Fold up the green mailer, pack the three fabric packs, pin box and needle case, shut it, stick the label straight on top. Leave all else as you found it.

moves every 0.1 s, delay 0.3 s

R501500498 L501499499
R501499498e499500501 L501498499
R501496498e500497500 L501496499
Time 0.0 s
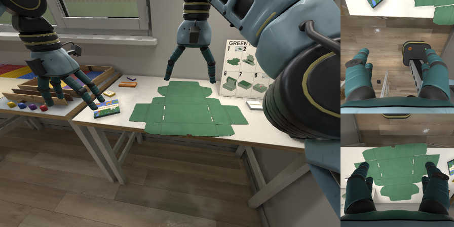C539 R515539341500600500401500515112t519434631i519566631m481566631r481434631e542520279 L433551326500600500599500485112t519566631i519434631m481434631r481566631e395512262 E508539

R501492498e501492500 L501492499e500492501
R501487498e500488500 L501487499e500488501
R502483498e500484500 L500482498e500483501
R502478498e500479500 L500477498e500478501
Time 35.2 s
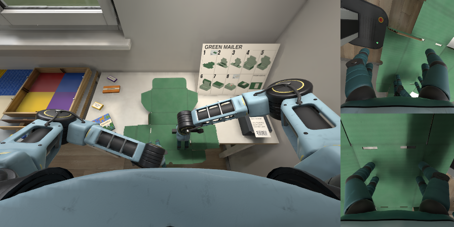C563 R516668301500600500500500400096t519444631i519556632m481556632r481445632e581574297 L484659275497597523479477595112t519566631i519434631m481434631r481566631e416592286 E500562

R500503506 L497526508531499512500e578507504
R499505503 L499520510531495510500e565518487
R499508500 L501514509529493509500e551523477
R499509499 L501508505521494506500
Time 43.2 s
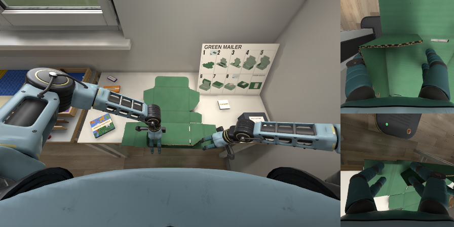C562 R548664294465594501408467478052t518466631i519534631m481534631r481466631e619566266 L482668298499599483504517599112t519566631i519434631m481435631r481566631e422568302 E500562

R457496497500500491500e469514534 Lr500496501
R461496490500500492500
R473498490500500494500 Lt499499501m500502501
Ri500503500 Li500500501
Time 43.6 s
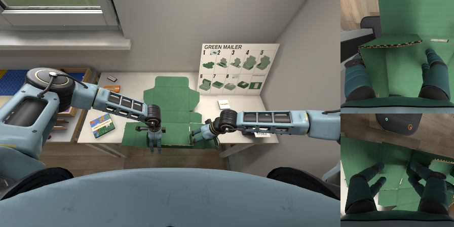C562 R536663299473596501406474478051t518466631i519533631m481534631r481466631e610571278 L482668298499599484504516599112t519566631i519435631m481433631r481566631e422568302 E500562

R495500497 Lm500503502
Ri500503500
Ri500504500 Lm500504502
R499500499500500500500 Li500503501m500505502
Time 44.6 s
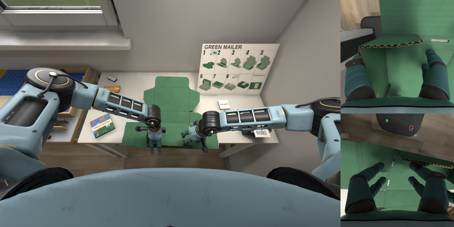C562 R527662297480598501404480479051t518466631i519533631m481534631r481466631e605573282 L482668298499599483504517599112t518567631i519434631m481434631r481566631e422568302 E500562

R513465518500499504500 Lm500502501r500497501
R516477524499498509500i500498500 Lt500498501m500501501
R522490535499497515500i500497499 Li500501501m500500501
R530500547499495522500
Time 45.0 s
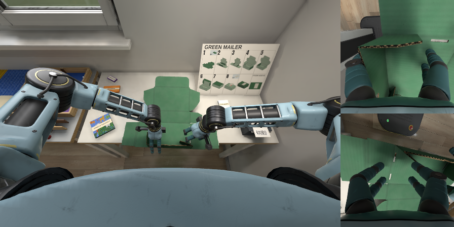C562 R530652300479598502404480479056t518466631i519537632m481534631r481466631e610567280 L483668298500599484504516599112t518566631i519435631m481436632r481566631e422568302 E500562

R535506556500495527500
R536510559501496530500i500499500 Lm500501501
R534513557501498532500 Lr500498501
R531517552501500532500
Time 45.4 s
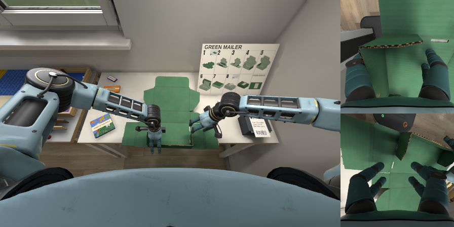C562 R538648312461592498411462475053t518466631i519535631m481534631r481466631e616564273 L483668298500599483504517599112t518566631i519434631m481434631r481565631e422568302 E500562

R524520545501501530500
R515522536501501525500 Lm500503500
R503523524501501518500 Li500501500
R490525512 Lm500503501
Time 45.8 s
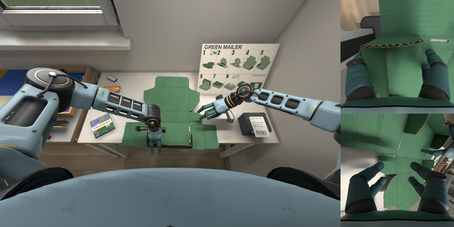C562 R549653331430572496432432473053t518466631i519534631m481534631r481466631e611574274 L482668298500599483504517599112t518566631i519434631m481433631r481565631e422568302 E500562

R480522504 Lr500499501
R475516500 Lt500499500
R477508500 Lm500502500
Lm500502500r500499500
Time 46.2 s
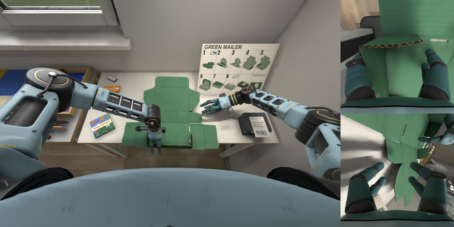C562 R550660339417556497447420472052t518466631i519534631m481534631r481466631e600585279 L482668298500599484504516599112t518566631i519434631m481435631r481565631e422568302 E500562

hold
hold
Lm500500501
hold
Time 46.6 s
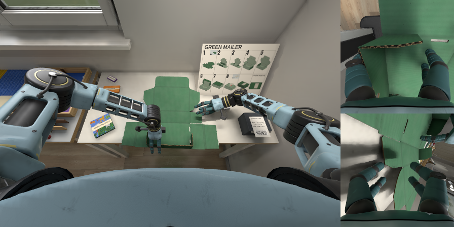C562 R543663339417556498447420472052t518466631i519534631m481534631r481466631e598586280 L483668298500599484504516599112t518566631i519434631m481436631r481566631e422568302 E500562

Lt500500501m500499500
hold
R498500500
Lr500499501
hold
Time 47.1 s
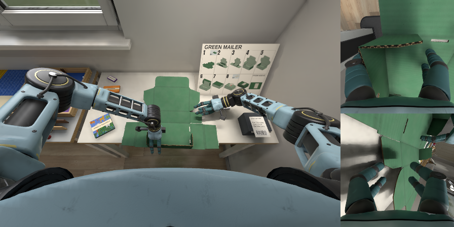C562 R543663339417556498446420472052t518466631i519534631m481534631r481466631e598586280 L483668298499599484504516599112t519566631i519434631m481433631r481566631e422568302 E500562

hold
R499500500 Lm500502501r500499500
Li500501501
hold
R498500498500501500500
R494497488497503497500
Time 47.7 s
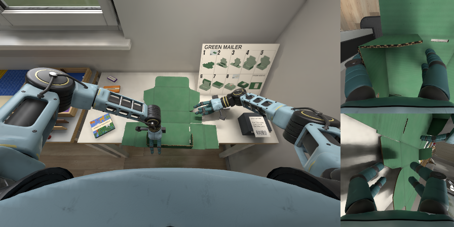C562 R543663339417556498446420472052t518466631i519534631m481534631r481466631e598586280 L482668298499599484504516599112t519566632i519434631m481434631r481566631e422568302 E500562

R489493478495505493500 Lt500499500
R485489472493506485500
R482487473493507478500
R481488477494507472500t500501500e512455515 Lt500499500i500503501
R481490480496506470500e499454526
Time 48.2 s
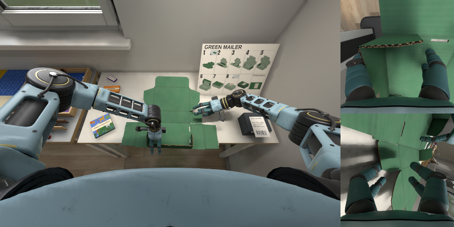C562 R541662334420561499441422477053t518465631i519534631m481534631r481466631e605582277 L482668298499599484504516599112t519566631i519433631m481434631r481566631e422568302 E500562

R481493483497504468500e485456534 Lm500501501
R481495485499502468500
R478498487500501467500
R474501489501500467500t500502500e451488538
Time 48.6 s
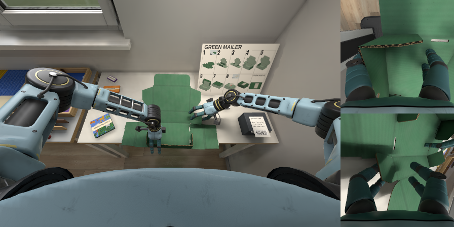C562 R535659327444583499418444487053t518465631i519534631m481534631r481466631e607567283 L482668298499599483504517599112t519566631i519434631m481434631r481566631e422568302 E500562

R466501493502499469500 Lr500499501
R460501497502499473500
R458504503501499482500t500502499 Li500501500
R459508507500500490500t500500499
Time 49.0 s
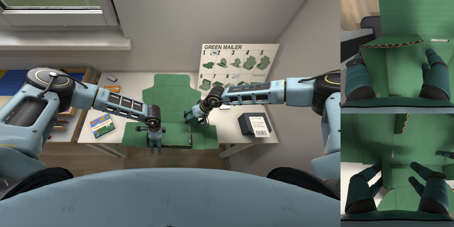C562 R528659322478598499403478488053t518466631i519534631m481534631r481466631e592560296 L483668298499599483504517599112t519566631i519435631m481433631r481566631e422568302 E500562

R464514511500500496500t500499500r500504500
R471518511 Lm500503501
R482515508r500505500
R493507503 Li500499500
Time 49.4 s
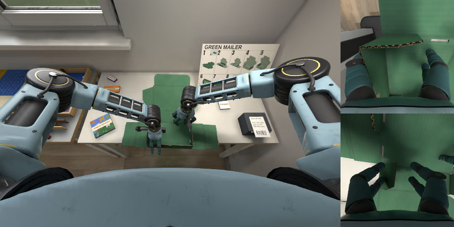C562 R515661323499600500401499487051t518467631i519534631m481534631r481463631e574564303 L483668298500599483504517599112t519566631i519435631m481433631r481566631e422568302 E500562

R507494497501504500500 Lm500502500
R518485492500508500500
R528483492500511500500
R532487492500512500500
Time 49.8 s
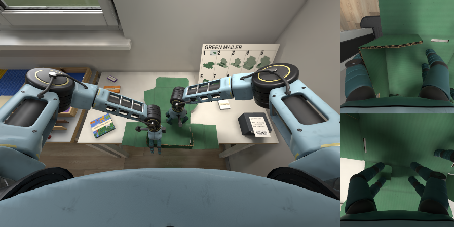C562 R510665326500600500401500487052t518466631i519534631m481534631r481467631e570567303 L483668298500599484505516599112t519566631i519434631m481434631r481566631e422568302 E500562

R533492493500510500500r500499500 Lt500498501
R531495493499507500500r500498500
R528495494e529499489 Lm500499500
R525495494e526501489 Li500502501
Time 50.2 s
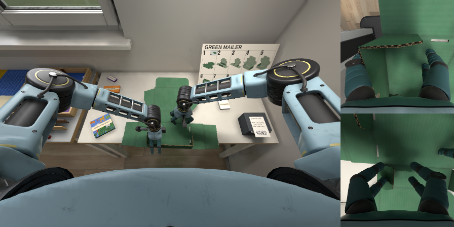C562 R519660323499600501400499500052t518466631i519534631m481534631r481468631e580562302 L483668298500599484504516599112t519566631i519433631m481435631r481566631e422568302 E500562

R517497496
hold
Lr500498500
R500500500
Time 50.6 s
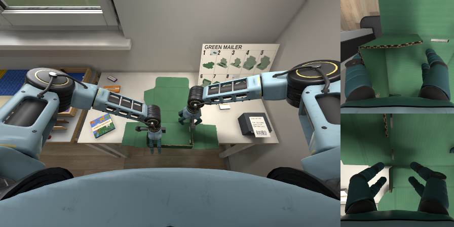C562 R528658321499600501400499504052t518466631i519534631m481534631r481466631e589561298 L483668298500599484504516599112t519566631i519433631m481434631r481566631e422568302 E500562

Lm500501501
hold
Rm500487500r500513500 Li500503501r500499500
Rm500482498r500517498
